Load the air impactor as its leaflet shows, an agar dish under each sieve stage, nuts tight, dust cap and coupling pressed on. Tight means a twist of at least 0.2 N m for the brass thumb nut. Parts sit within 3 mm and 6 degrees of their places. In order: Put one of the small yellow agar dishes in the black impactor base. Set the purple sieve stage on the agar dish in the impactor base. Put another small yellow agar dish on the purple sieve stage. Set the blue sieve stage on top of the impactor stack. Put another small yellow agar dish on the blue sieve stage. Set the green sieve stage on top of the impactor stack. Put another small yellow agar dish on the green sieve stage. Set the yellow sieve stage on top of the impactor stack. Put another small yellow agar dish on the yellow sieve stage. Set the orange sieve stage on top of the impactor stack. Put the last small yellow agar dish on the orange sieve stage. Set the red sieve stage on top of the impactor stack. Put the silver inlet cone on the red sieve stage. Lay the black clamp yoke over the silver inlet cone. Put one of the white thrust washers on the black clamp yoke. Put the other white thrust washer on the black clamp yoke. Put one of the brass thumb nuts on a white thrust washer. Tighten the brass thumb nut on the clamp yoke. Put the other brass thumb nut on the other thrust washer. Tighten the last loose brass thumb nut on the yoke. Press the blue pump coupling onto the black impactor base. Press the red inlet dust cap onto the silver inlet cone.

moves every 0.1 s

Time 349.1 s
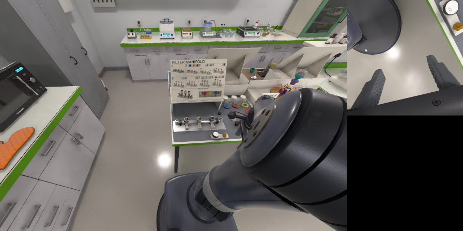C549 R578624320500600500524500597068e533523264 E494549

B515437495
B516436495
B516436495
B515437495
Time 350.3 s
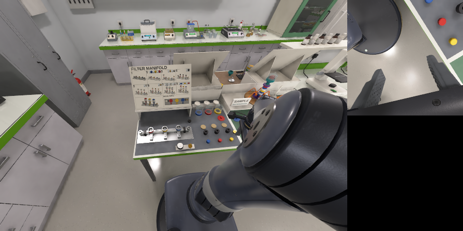C549 R578624320500600500524500597068e532523263 E494549

hold
hold
hold
R508505508500501500500
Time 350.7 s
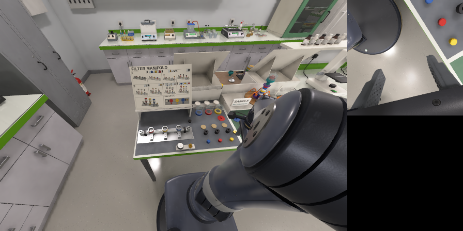C549 R578624320500600500524500597068e532523264 E494549

R517511518500503500500
R525516526500504500500
R531519532500505500500
R534520534500506500500
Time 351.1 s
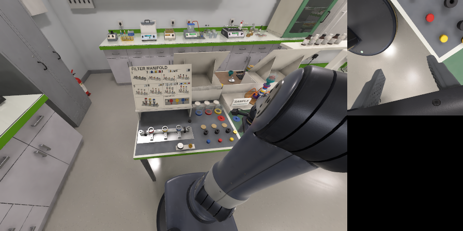C549 R588630331500600500529500596068e544524277 E494549

R535520534500506500518
R536520534501506499500
R536520534501505499500
R535519533500505500500
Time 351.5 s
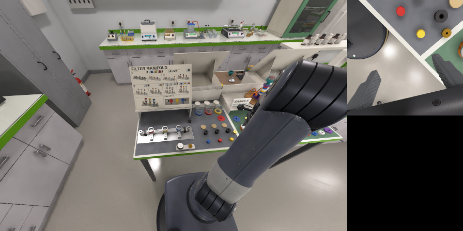C549 R603639345500600500537500593086e559530294 E494549

R534518532500506500500
R534518532501506499500
R534519533501505499500
R535519533500505500500
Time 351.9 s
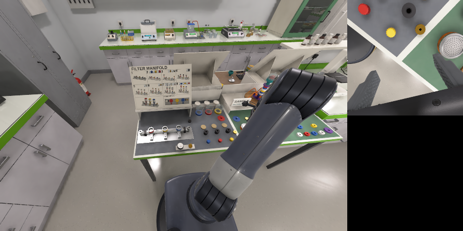C549 R616646358500600500544500590086e572541308 E494549

R535520533500506500500
R535522534501506499500
R532524532501506499500
R528528528501506499500
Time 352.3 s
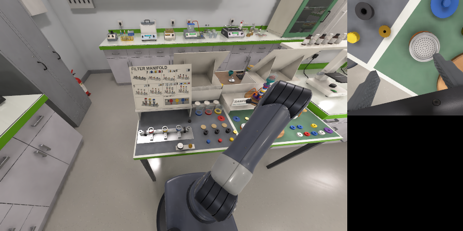C549 R633657374500600500553501585086e583558319 E494549

R522531522501506500500
R512527512500504500500
R504520504500502499500
R500509501501501499500
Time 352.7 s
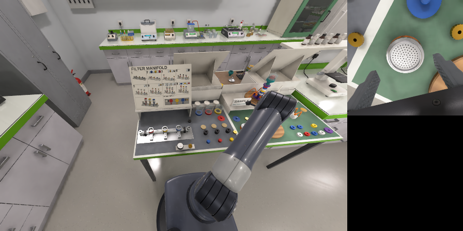C549 R639669380500600499558501582086e589571325 E494549

hold
hold
hold
R499499499
R499501499
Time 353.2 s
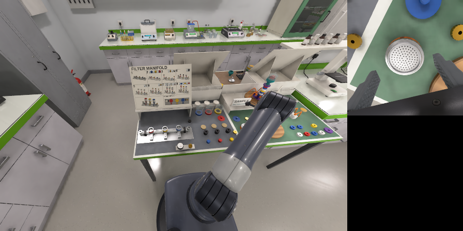C549 R639670380500600500558500581086e589571325 E494549

R499509499
R500517499
R500520499
R500520499
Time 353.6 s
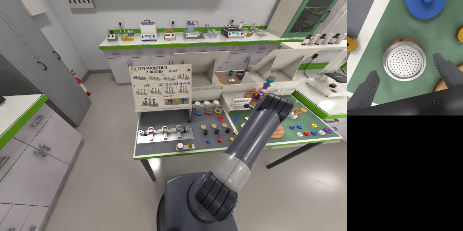C549 R639676380500600500558500581086e590574327 E494549

R500519499
R500517499
R499510499
hold
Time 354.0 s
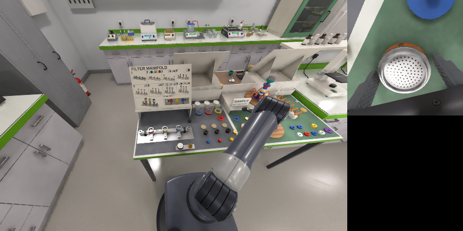C549 R640683380500600500558500581086e592578328 E494549

hold
R500499499500500500478
hold
hold
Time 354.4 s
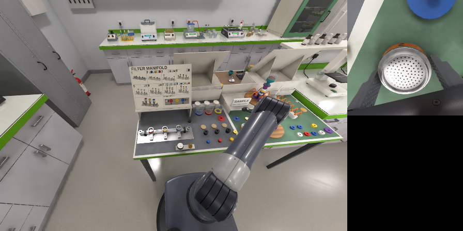C549 R640683380500600500558500581073e592578328 E494549

hold
hold
hold
R499496500
R499486500
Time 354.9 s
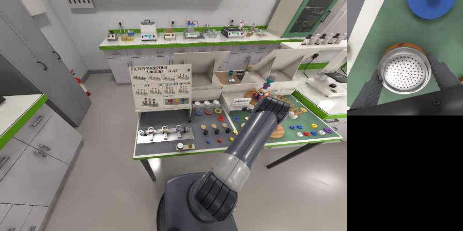C549 R639683380500600500558500581071e592578328 E494549

R499475500
R499472499
R499476500
R499486500
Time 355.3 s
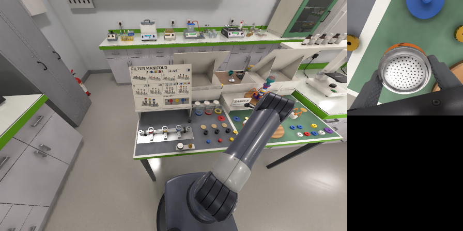C549 R639672380500600500558500581071e590572326 E494549

hold
hold
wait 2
R499498498
hold
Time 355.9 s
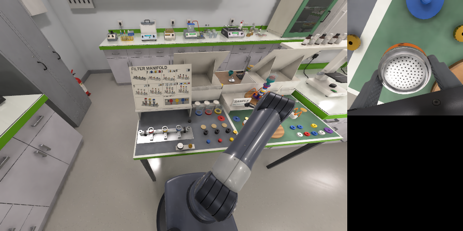C549 R639672380500600500558500581071e589572326 E494549

R499498498
hold
hold
hold
R498485499
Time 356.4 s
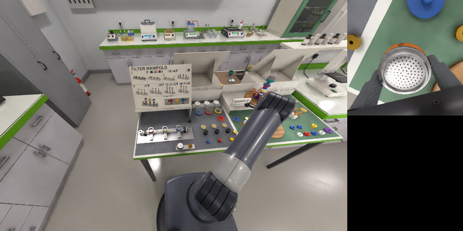C549 R639672380500600500558500581071e589572326 E494549

R496472496
R490462490
R483460482
R475463474
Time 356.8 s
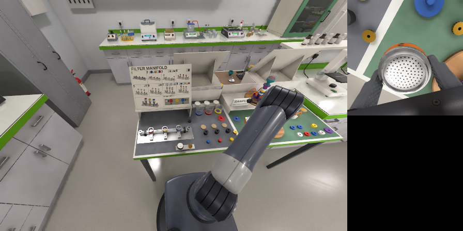C549 R635658376500600500558500581071e584560320 E494549

R469470468
R466476466
R465478465
R464479464
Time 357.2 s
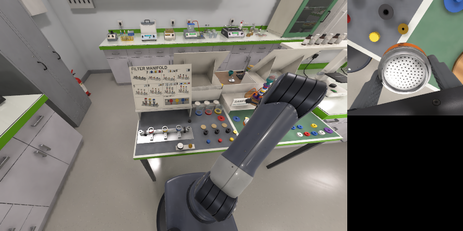C549 R621647362500600500558500581071e573543309 E494549

R464479463
R465478464
R466477464
R466477464
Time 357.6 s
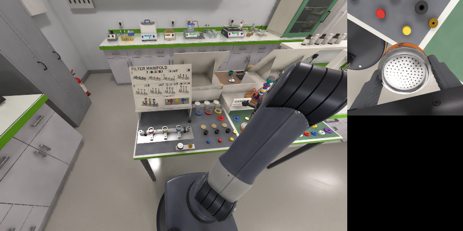C549 R606638347500600500558500581071e560531295 E494549

R465478464
R465479465
R465479466
R466480467
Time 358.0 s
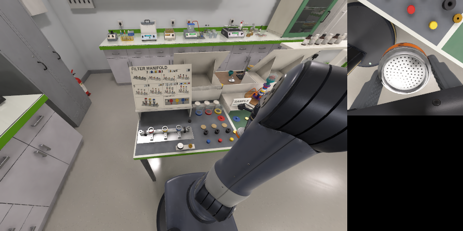C549 R591629332500600500558499581071e545524278 E494549

R468482470
R475486477
R483491485
R491495493
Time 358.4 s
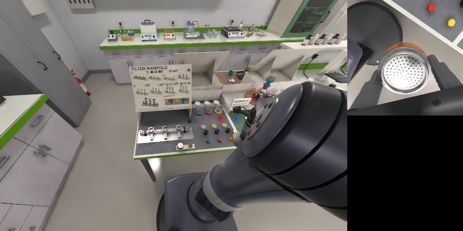C549 R580623321500600500558500581071e533523265 E494549

hold
R501499501500500500500
hold
hold
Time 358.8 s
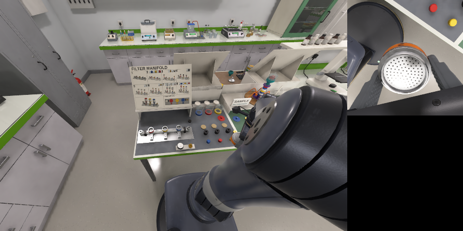C549 R580623321500600500558500581071e533523264 E494549

hold
hold
R500500501
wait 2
R501499500
hold
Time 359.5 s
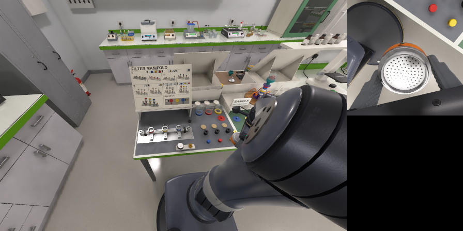C549 R580623321500600500558500581071e533523265 E494549

B499502500
B498509500
B496519500
B493528499
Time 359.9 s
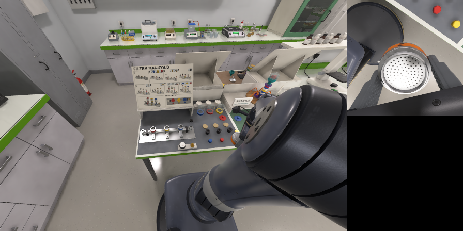C549 R580623321500600500558500581071e534523265 E494549

B490537499
B488545499
B487552499
B486557499
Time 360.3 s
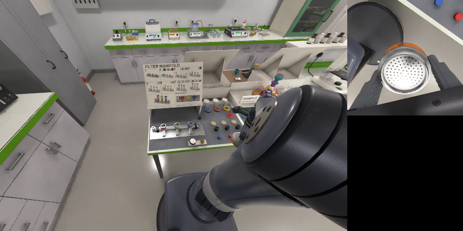C549 R580623321500600500558500581071e536523266 E494549

B485562499
B484565499
B484565498
B483565498
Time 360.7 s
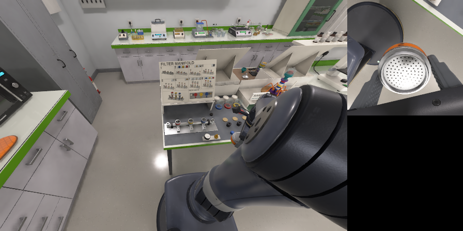C549 R580623321500600500558500581071e537523266 E494549

B484563499
B485560499
B486556499
B487550499
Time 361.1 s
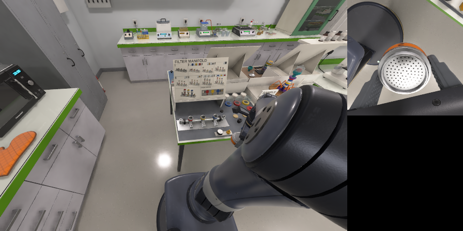C549 R580623321500600500558500581071e536523266 E494549

B489543499
B492534499
B494524500
B496515500
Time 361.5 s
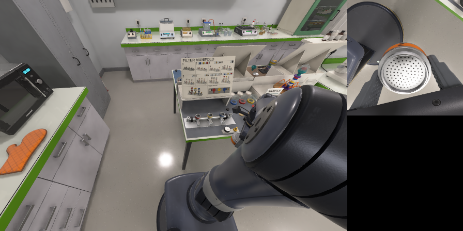C549 R580623321500600500558500581071e534523265 E494549

B498507499
B500504496
B500507490
B500513483
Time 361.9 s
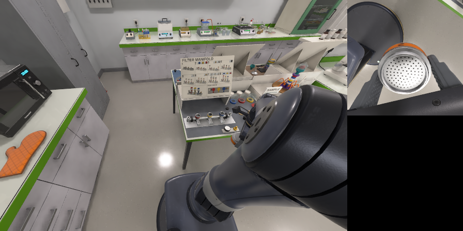C549 R580623321500600500558500581071e533523265 E494549

B500518476
B500523469
B500528463
B501533457
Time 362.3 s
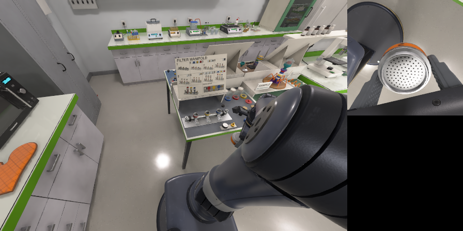C549 R580623321500600500558500581071e535523265 E494549

R499499500 B501537451
B501541445
B501544441
B502548436
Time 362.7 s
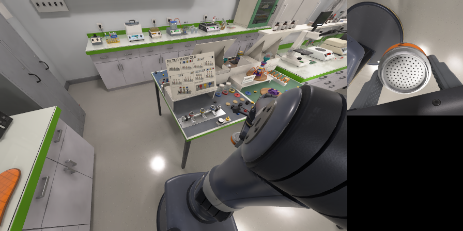C549 R580623321500600500558500581071e533523265 E494549

B502552431
B502555427
B503558423
B503559422
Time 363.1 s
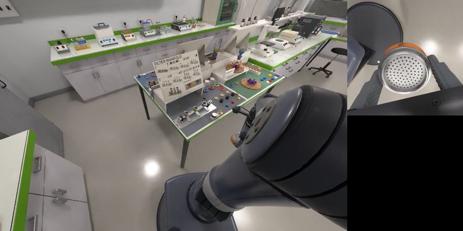C549 R580623321500600500558500581071e536523265 E494549

B503561419
B503563416
B503563416
B504564415
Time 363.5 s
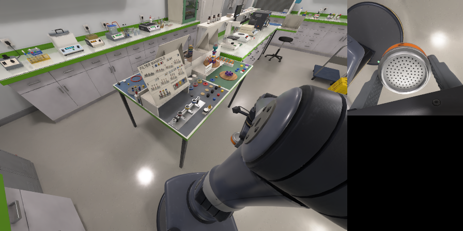C549 R580623321500600500558500581071e536523265 E494549

B504563417
B503563416
B503562418
B503561419
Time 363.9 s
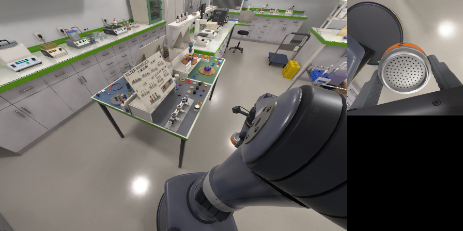C549 R580623321500600500558500581071e536523265 E494549

B503559422
B503556425
B502554428
B502551432
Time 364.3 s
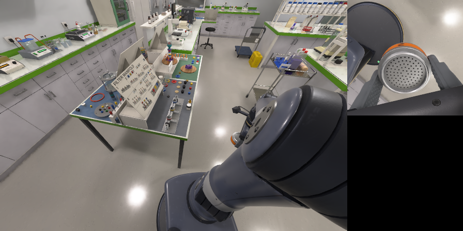C549 R580623321500600500558500581071e536523265 E494549

B502548436
B501544442
B501541446
B501536452
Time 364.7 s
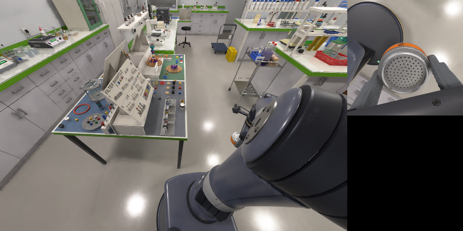C549 R580623321500600500558500581071e535523265 E494549

B501532458
B500527464
B500522470
B500517477
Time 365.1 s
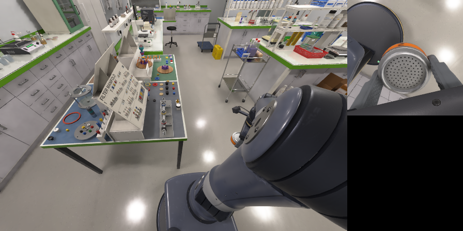C549 R580623321500600500558500581071e534523265 E494549

B500513484
B500507491
B500503497
B500503500
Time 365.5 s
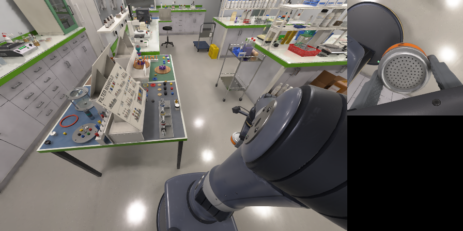C549 R580623321500600500558500581071e533523264 E494549

B500508500
B500513500
B500518500
B500522500
